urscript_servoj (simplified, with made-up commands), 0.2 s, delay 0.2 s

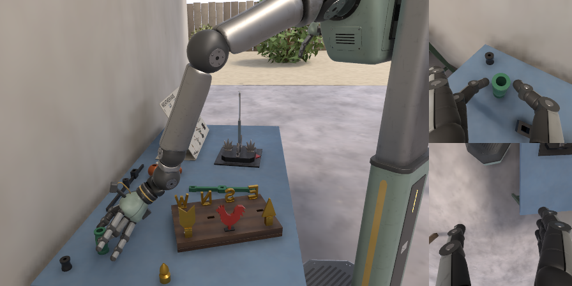R joints 134 61 -130 114 -81 17 97, 460 -370 434, 0 0 -100, 76 65 0, 126, tips 0 -75 145, 23 74 147, 0 74 147, -23 74 147. L joints 43 68 -121 62 -1 -43 -106, 332 810 64, 29 77 -57, 94 -35 0, 43, tips 0 32 144, 23 -99 133, 0 -28 146, -23 -102 129. Torso joints 883. Base. Camera -440 1050 609, 71 -60 -36, -65 -76 -2
right: servoj([2.3332, 1.0705, -2.2768, 1.9959, -1.4202, 0.3004, 1.6926])
right: rq_move(0)
right: set_thumb([0.000, -0.075, 0.145])
right: set_index([0.023, 0.074, 0.147])
right: set_middle([0.000, 0.074, 0.147])
right: set_ring([-0.023, 0.074, 0.147])
left: servoj([0.7546, 1.1864, -2.1179, 1.0901, -0.0105, -0.7483, -1.8434])
left: rq_move(169)
left: set_thumb([0.000, 0.032, 0.144])
left: set_index([0.023, -0.099, 0.133])
left: set_middle([0.000, -0.028, 0.146])
left: set_ring([-0.023, -0.102, 0.129])
set_torso([0.883])
set_base([0.000, 0.000, 0.0000])

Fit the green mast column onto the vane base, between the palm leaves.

left: servoj([0.7533, 1.1840, -2.1167, 1.0863, -0.0126, -0.7472, -1.8424])
left: rq_move(165)
left: set_thumb([0.000, 0.032, 0.145])
left: set_index([0.023, -0.102, 0.131])
left: set_middle([0.000, -0.031, 0.146])
